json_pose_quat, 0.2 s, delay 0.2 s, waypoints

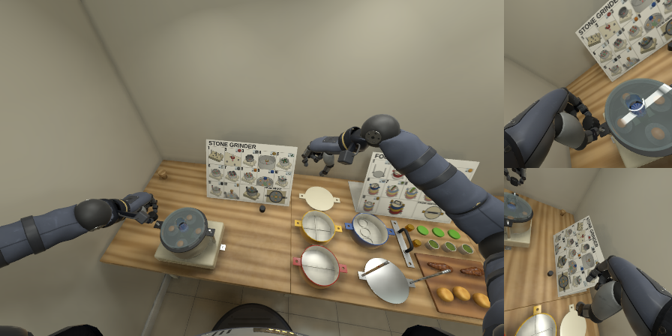R 530 -199 377, 0 0 -100, 70 71 0, 27, tips 14 18 124, 15 75 126, 6 44 74, -10 40 66, -22 39 60. L 436 346 236, -1 0 -100, -99 11 1, 11, tips 17 -28 124, 16 -64 125, 7 -45 63, -10 -43 56, -22 -42 51. Base. Head 0 49. Camera 128 0 833, 66 0 -75, 0 -100 0
{"right": {"position": [0.530, -0.199, 0.377], "rotation": [0.000, -0.380, -0.925, 0.001], "gripper": 0.027, "thumb": [0.014, 0.018, 0.124], "index": [0.015, 0.075, 0.126], "middle": [0.006, 0.044, 0.074], "ring": [-0.010, 0.040, 0.066], "little": [-0.022, 0.039, 0.060]}, "left": {"position": [0.436, 0.346, 0.236], "rotation": [0.002, 0.666, -0.746, -0.002], "gripper": 0.011, "thumb": [0.017, -0.028, 0.124], "index": [0.016, -0.064, 0.125], "middle": [0.007, -0.045, 0.063], "ring": [-0.010, -0.043, 0.056], "little": [-0.022, -0.042, 0.051]}, "base": [0.000, 0.000, 0.000], "head": [0.001, 0.850]}

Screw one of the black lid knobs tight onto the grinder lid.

{"right": {"position": [0.530, -0.200, 0.376], "rotation": [0.002, -0.377, -0.926, 0.001], "thumb": [0.014, 0.017, 0.124], "ring": [-0.010, 0.040, 0.065], "little": [-0.022, 0.040, 0.059]}, "left": {"position": [0.436, 0.353, 0.219], "rotation": [0.001, 0.665, -0.746, -0.003], "gripper": 0.000, "thumb": [0.018, -0.041, 0.120], "index": [0.017, -0.052, 0.122], "little": [-0.021, -0.042, 0.051]}, "head": [-0.001, 0.848]}
